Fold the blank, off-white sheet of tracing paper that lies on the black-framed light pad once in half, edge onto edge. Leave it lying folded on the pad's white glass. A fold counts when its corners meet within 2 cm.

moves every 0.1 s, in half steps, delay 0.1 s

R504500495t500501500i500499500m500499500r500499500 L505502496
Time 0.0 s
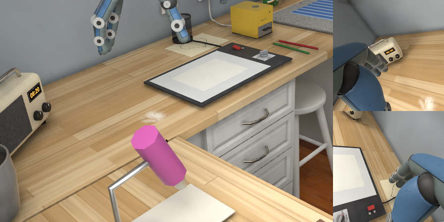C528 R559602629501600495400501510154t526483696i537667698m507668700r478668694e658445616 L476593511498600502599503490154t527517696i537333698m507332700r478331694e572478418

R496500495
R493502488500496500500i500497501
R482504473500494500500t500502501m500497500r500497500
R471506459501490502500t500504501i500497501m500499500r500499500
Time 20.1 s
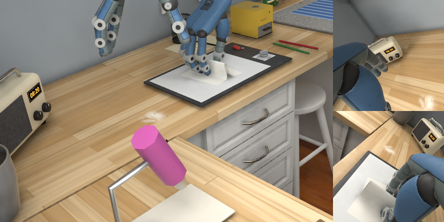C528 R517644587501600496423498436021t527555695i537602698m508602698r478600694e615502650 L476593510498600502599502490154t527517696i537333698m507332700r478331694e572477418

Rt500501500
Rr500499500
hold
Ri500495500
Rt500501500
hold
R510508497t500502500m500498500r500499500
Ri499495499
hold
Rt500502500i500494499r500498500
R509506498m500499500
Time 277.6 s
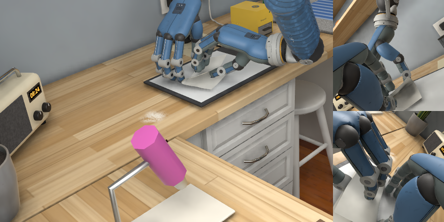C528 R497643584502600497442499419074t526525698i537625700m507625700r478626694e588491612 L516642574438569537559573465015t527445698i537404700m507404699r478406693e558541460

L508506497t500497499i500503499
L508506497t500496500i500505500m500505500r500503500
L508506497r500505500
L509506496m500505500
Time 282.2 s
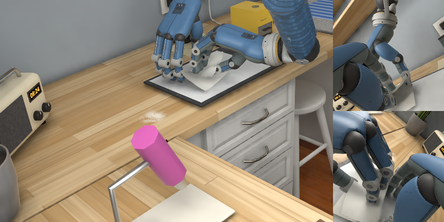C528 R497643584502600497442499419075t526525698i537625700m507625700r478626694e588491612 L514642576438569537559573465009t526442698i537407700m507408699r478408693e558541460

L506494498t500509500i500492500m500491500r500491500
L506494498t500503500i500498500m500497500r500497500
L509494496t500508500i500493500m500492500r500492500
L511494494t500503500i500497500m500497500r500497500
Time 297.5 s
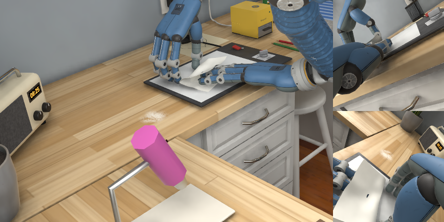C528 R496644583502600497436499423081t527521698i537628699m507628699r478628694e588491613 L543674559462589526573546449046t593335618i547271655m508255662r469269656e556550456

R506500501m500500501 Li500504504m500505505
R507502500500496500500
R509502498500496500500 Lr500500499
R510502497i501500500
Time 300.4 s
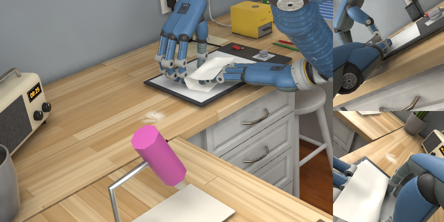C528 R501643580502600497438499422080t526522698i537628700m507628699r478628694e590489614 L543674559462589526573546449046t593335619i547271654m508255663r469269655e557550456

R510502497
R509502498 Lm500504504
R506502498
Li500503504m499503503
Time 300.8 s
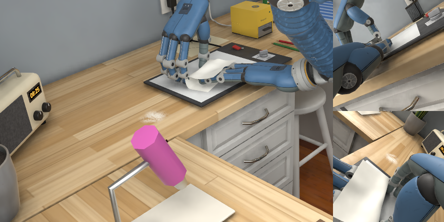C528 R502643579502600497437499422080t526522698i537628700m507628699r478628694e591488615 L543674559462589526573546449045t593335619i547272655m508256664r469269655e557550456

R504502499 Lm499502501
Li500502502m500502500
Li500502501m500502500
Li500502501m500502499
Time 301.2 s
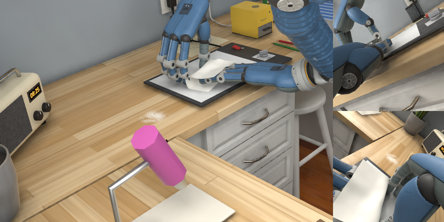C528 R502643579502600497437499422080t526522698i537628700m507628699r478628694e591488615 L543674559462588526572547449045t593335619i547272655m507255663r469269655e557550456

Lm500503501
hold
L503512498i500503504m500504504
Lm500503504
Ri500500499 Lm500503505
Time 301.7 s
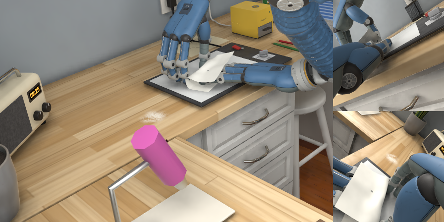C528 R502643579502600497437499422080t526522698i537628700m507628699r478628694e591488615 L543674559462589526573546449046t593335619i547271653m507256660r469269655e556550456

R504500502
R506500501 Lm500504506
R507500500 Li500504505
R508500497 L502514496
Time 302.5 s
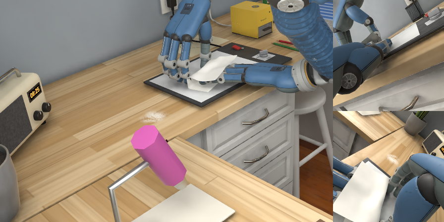C528 R503643579502600497437499422080t526522698i537628699m507628699r478628694e591488615 L543674559462589526573547449046t593335619i547271654m508255662r469269655e557550456

R507500500i500500501
R504500499
hold
hold
Lm499505505
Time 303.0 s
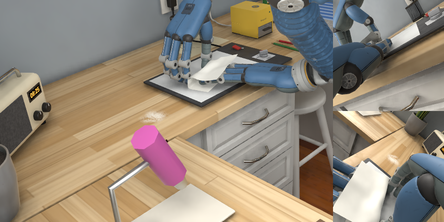C528 R504643578502600497437499422080t526522698i537628700m507628699r478628694e591488616 L543674559462589526573547449046t593335619i547271654m508255662r469269655e557550456

Li499504505
hold
R506502501
R506502501501500502500t500500501
hold
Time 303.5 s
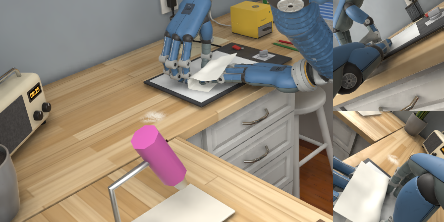C528 R504643578502600497437499422080t526522698i537628700m507628699r478628694e591488616 L543674559462589527572547449046t593335619i547271654m507255662r469269655e557550456

R504500499500498500500
hold
Lm500505506
Rt500500499
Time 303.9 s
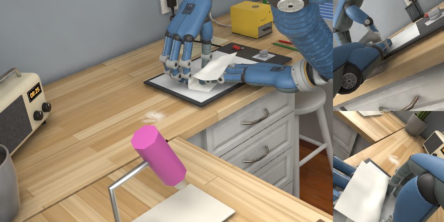C528 R504643578502600497438499422080t526522699i537628700m507628699r478628694e591488615 L543674559462589527572547449046t593335619i547271654m507255662r469269655e557550456

hold
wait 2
Ri500500499 Li501504504
R501502502501502502500
R500502503 Lm501505506
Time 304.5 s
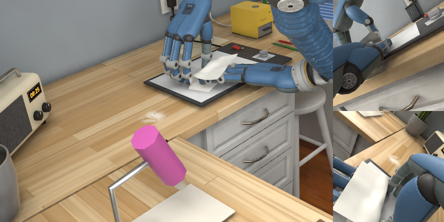C528 R504643578502600497438499422080t526522698i537628700m507628699r478628694e591488615 L543674559462588527572547449046t593335619i547271654m508255662r469269655e557550456

R498502504
R495500506 Li500504505
R493500508500502500500
R492498509 Lm500505505
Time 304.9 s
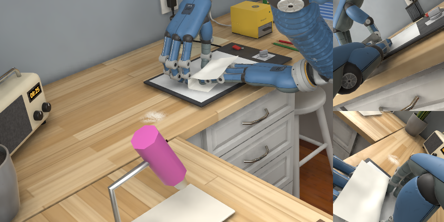C528 R504643578502600497438499422080t526522698i537628699m507628699r478628694e591488615 L543674559462588526573547449046t593335619i547271654m508255663r469269655e557550456

R492498509 L503514498493500490500
R490494507 Lm499505505
R490488507
R490484507
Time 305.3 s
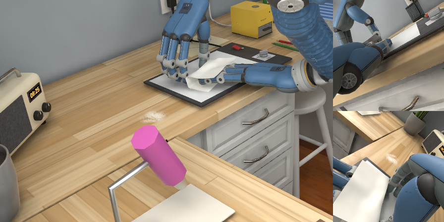C528 R502642580502600497437499422080t526522698i537628699m507628699r478628694e590488614 L543674559462589527573547450046t593335619i547271655m508255662r469269655e557550456

R492480509e463530465
R492480509 Li500504504
R492480509500504500500
R493482508
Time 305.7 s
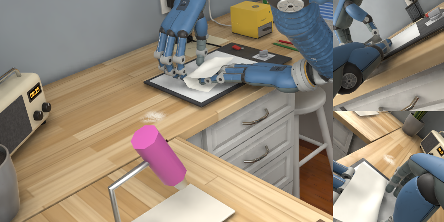C528 R500640581502600497437499422080t526522698i537628699m507628699r478628694e591486613 L543674559462589527573547449046t593335619i547271655m508255662r469269655e557550456

R495484506 Li500503504
R496488505
R498490504
hold
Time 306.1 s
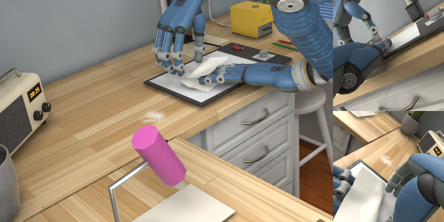C528 R499637582502600496436499423080t526522698i537628699m507628699r478628694e591485612 L543674559462589526573546449046t593335619i547271654m508255662r469269655e557550456

Lm500505506
Li500504504
hold
hold
hold
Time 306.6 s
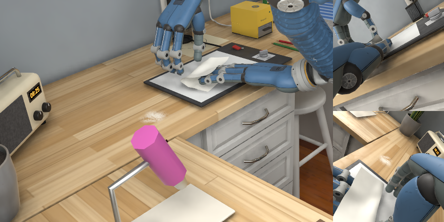C528 R498636582502600497436499423080t526522698i537628699m507628699r478628694e591484611 L543674559462589526573546449046t593335619i547271654m508255662r469269655e557550456

R503498500
R503494500
R504490499
R508486497
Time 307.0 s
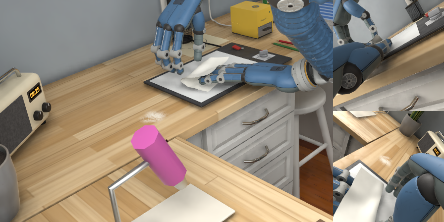C528 R498635582502600497436499423080t526522698i537628699m507628699r478628694e592484611 L543674559462589526573546449046t593335619i547271654m508255662r469269655e557550456

R514488495
R520492490
R523496487
R525500486
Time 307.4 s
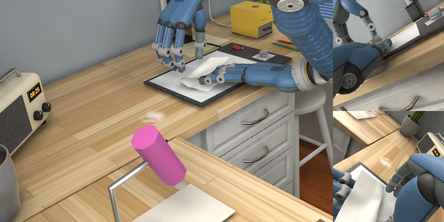C528 R500634581502600497436499423080t526522698i537628699m507628699r478628694e593482611 L543674559462589526573546449046t593335619i547271654m508255662r469269655e557550456

R520504490 Lm500505506
R517510492
R509512496e458546482
R506514498e457548480
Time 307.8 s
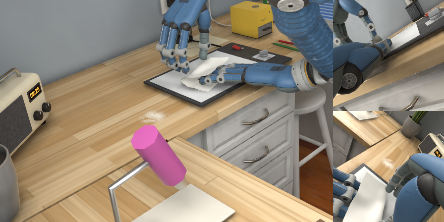C528 R503634579502600497436499423080t526522698i537628699m507628699r478628694e594481612 L543674559462589526573546449046t593335619i547271654m508255662r469269655e557550456

Re457546480
hold
hold
Lm500506505
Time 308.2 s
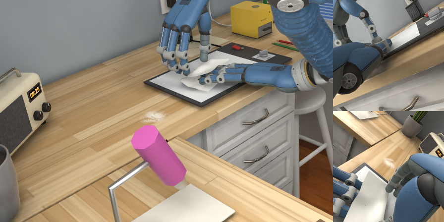C528 R503636579502600497436499423080t526522698i537628699m507628699r478628694e594482613 L543674559462589526573546450046t593335619i547271654m508255663r469269655e557550456

hold
hold
L504512495
L504510495
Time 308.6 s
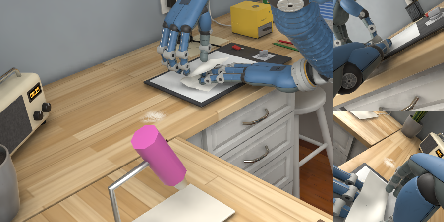C528 R503636579502600497436499423080t526522698i537628699m507628699r478628694e594482613 L543674559462589526573546449046t593335619i547271654m508256662r469269655e557550456

L504506495
L505504496
L505502496m500505506
L505502496m500504506
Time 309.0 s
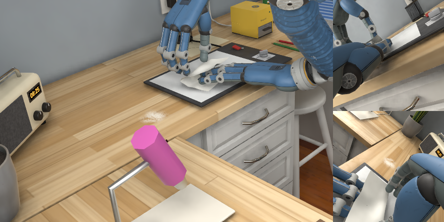C528 R503636579502600497436499423080t526522698i537628699m507628699r478628694e594482613 L543674559463589526573545449045t593335619i547272655m508256663r469269655e556549456

L506502495
L508502494
L511504492i500502502
L519504488i500501502m500503503
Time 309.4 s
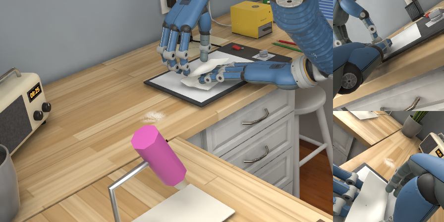C528 R503636579502600497436499423080t526522698i537628699m507628699r478628694e594482613 L544673559463590525573544448044t593335619i547273656m508256664r469269655e556548456

L523504485i499501501
L528504484i499501501m500503503
L529506483
L531506481i500500501m500502502
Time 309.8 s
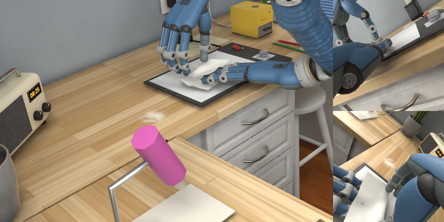C528 R503636579502600497436499423080t526522698i537628699m507628699r478628694e594482613 L546673557464590524574543448044t593335619i546273656m508256664r469269655e556547455

L534506479i501500500
L536506478
L537506477m499502502
L539506475i500499499
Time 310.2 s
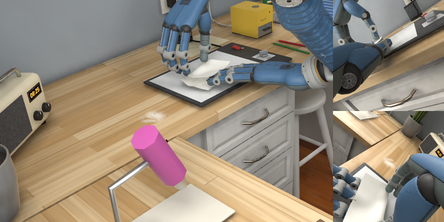C528 R503636579502600497436499423080t526522698i537628699m507628699r478628694e594482613 L552673554464590524574543448045t593335619i547272656m508256663r469269655e556548455

L541506474e496512485
L541506474i500499499e496512485
L539506475m500501502e496512485
L539506478e495510484
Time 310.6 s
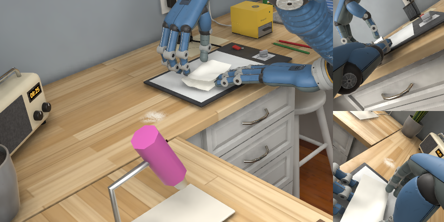C528 R503636579502600497436499423080t526522698i537628699m507628699r478628694e594482613 L556673550464590524574543448045t593335619i547271655m507256663r469269655e556549455

L535504481e496510485
L532504483m500501501
L523504487m500501500
L514504492
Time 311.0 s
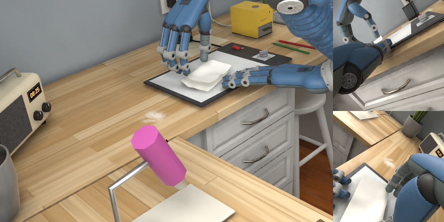C528 R503636579502600497436499423080t526522698i537628699m507628699r478628694e594482613 L561673547465590524574543448046t593335619i547271654m507255663r469269655e556551455

Lm500502501
hold
Lm500502503
Lm501503504
hold
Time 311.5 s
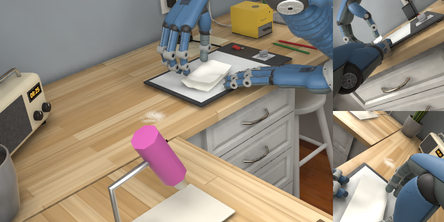C528 R503636579502600497436499423080t526522698i537628699m507628699r478628694e594482613 L562673547465591524574542448046t593335619i547271654m507255662r469269655e556551455

R503498500 L504502499m501502503
R503496500
R501492502 L506500498
R500488503 L506498498m500502502
R496484505 L508494497
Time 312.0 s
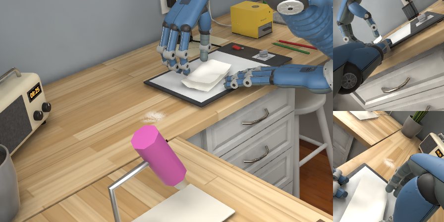C528 R503635579502600497436499423080t526522698i537628699m507628699r478628694e594482613 L562673547465590524574543448046t593335619i547271654m508255663r469269655e556551455

R493480508 L506494495
R492480509 L506492495
R490482507 L506494495m501500500
R490486507 Lm500499499
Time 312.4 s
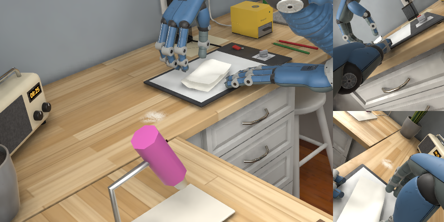C528 R502632580502600497436499423080t526522698i537628699m507628699r478628694e595480611 L563672546465591524574542448045t593335619i547271654m508257664r469269655e556550455

R492490506 L505498496m500498498
R496494505
hold
hold
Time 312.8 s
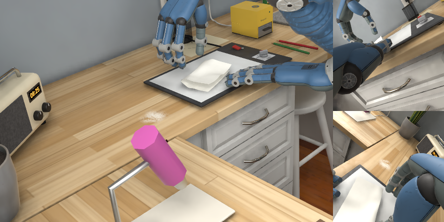C528 R500630580502600497436499423080t526522698i537628699m507628699r478628694e594479610 L563671546465591524574542448046t593335619i547271654m508255662r469269655e556549455

hold
Rt500501500 L503498500
R503500500501502502500r500499500 L501496502500500503500
R504500499t500505500i500497500m500499500 L501492502
R506500501501504502500t500503500m500497500r500496500 L501488502
